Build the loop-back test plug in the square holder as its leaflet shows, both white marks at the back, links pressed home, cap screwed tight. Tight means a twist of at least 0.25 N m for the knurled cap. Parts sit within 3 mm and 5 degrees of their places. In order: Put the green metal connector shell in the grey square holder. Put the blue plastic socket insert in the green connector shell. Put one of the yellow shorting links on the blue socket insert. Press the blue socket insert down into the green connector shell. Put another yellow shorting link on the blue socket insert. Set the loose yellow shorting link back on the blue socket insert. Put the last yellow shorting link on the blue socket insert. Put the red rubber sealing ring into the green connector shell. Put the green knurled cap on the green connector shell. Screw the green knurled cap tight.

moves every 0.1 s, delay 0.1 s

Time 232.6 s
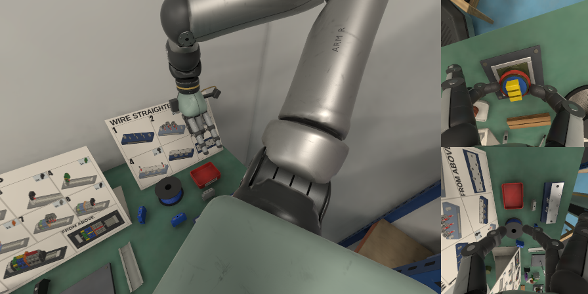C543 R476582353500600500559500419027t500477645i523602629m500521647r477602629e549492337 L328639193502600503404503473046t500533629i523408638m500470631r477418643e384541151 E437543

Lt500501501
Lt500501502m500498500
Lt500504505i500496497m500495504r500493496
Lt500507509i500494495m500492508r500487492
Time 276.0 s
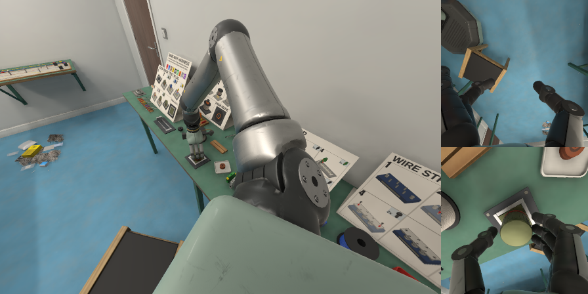C543 R466651401500600500534500406060t500460645i523538646m500538647r477538647e503522363 L329607192502600503404503473066t500542641i523398629m500458643r477398629e388524151 E437543

R500499499500447500500e499502500
R500499499500447501500e499502501
R501500499500447500500e499502500
R501499499500447500500e497500499
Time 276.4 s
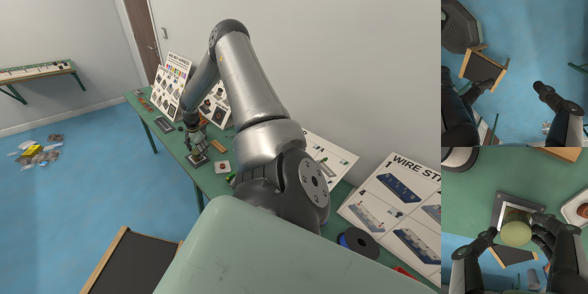C543 R465651401500600499591500459060t500460645i523538646m500538647r477538647e503522362 L329607192502600503404503473066t500542641i523398629m500458643r477398629e389524151 E437543

R501499498500447500500e496500499
R501499498500446501500e498500500
R501499499500447501500e500502501
R502499499500447500500e500502501
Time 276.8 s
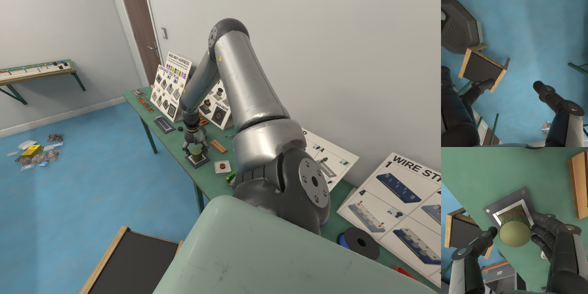C543 R465651400500600500592500538060t500460645i523538646m500538647r477538647e503521362 L329607192502600503404503473066t500542641i523398629m500458643r477398629e389524151 E437543

R501499499500447500500e495500499
R501499499500450500500e489497496
R501498499500469500500
R501498499500489500500
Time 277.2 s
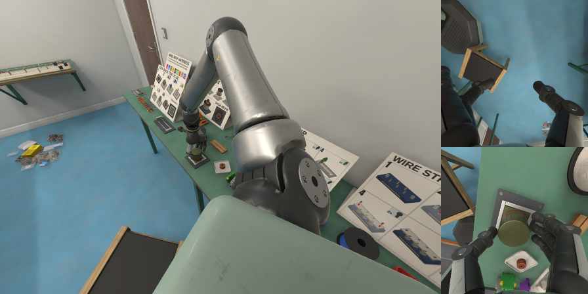C543 R466651400500600500542500591060t500460645i523538646m500538647r477538647e502521362 L329607192502600503404503473066t500542641i523398629m500458643r477398629e388524150 E437543

hold
hold
R501499500500502500500t500502500i500498500m500498500r500498500
R500499500500503500500t500505500i500495500m500495500r500495500
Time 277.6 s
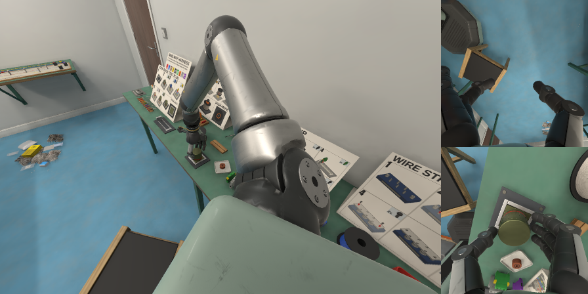C543 R466651400500600500539500592060t500460645i523538646m500538647r477538647e501520361 L329607192502600503404503473066t500542641i523398629m500458643r477398629e388524151 E437543

R500500499500504500500t500509500i500492500m500491500r500491500
R500501499500506500500t500505500i500495500m500495500r500495500
R501502499501510500500t500505500i500495500m500495500r500494500
R501502499501517500500t500501500i500499500m500499500r500499500
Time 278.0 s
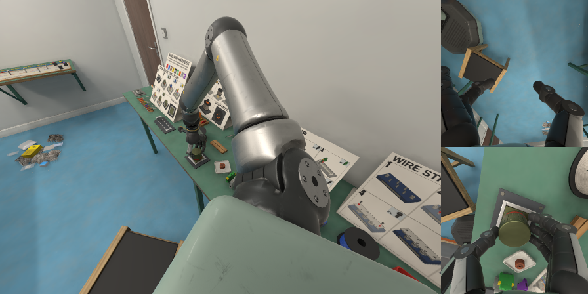C543 R465651401501600500546500589050t500465645i523532646m500533647r477532647e501521362 L329607192502600503404503473066t500542641i523398629m500458643r477398629e389524151 E437543

R501501499500531500500t500508498i500497499m500495499r500496499
R501500500500545500500t500515496i500494499m500491498r500493498
R501499500500551501500t500519495i500492499m500488498r500491498
R501499500500552500500i500494499
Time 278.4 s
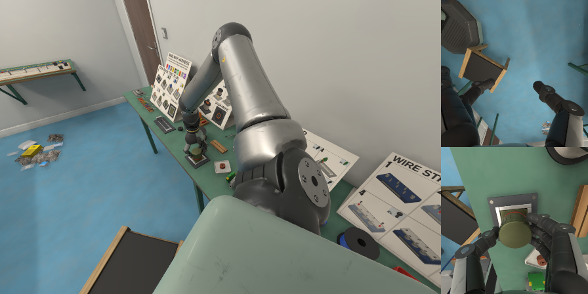C543 R465652400500600500585500553048t500468644i523527646m500534647r477527646e505523363 L329607192502600503404503473066t500542641i523398629m500458643r477398629e389524151 E437543

R501500500500552500500t500518496i500494499m500484497r500493499
R501500500500552500500t500517496i500495499
R501500500500552500500t500515496i500496499r500494499
R501500500500553500500i500497499m500485497
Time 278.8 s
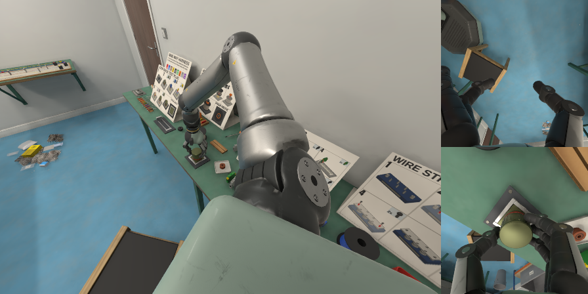C543 R465652401500600499597500477048t500469645i523525646m500534647r477526646e511528366 L329607192502600503404503473066t500542641i523398629m500458643r477398629e388524151 E437543

R501499500500552500500t500513497i500498500r500495499
R501499500500551500500m500486498
R501499500501552500500
R501499500501552500500t500512498r500496499e507513503
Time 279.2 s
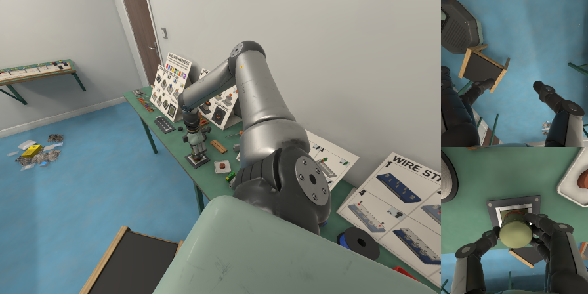C543 R465652401500600499553500415048t500469645i523525646m500534647r477526646e516533368 L329607192502600503404503473066t500542641i523398629m500458643r477398629e388524151 E437543

R501499499500553500500e504510502
R501499499500552500500i500498499m500486497e500504501
R501500500500552500500e496499500
R501500500500552500500t500511497m500487497e498501500
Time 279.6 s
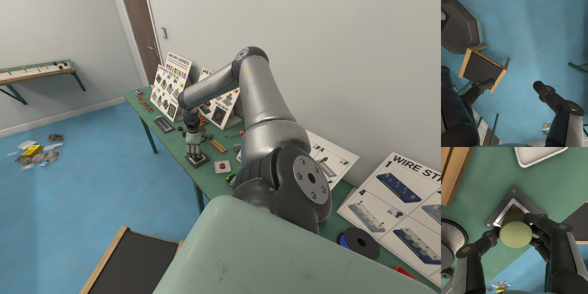C543 R466652401500600500476500403048t500469645i523525646m500534647r477526646e519536369 L329607192502600503404503473066t500542641i523398629m500458643r477398629e388524151 E437543

R501499499501551500500i500499500m500487498e498501500
R501499499501552500500e498500500
R500499500500551500500e496499500
R501499499500551500500e498502500
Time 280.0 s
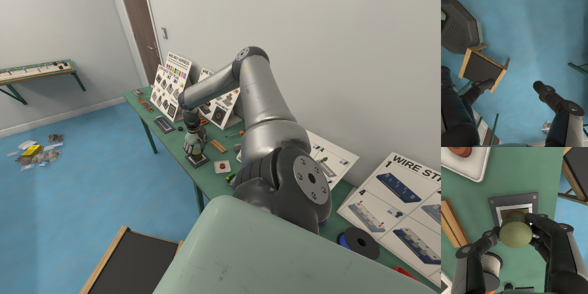C543 R466652401500600500415500447048t500469645i523525646m500534647r477526646e519536369 L329607192502600503404503473066t500542641i523398629m500458643r477398629e388524151 E437543

R500499499500546500500e497500500
R501499499500539500500e497501500
R501499499500536500500t500512497i500497499e498502501
R501499499500535500500e497500500
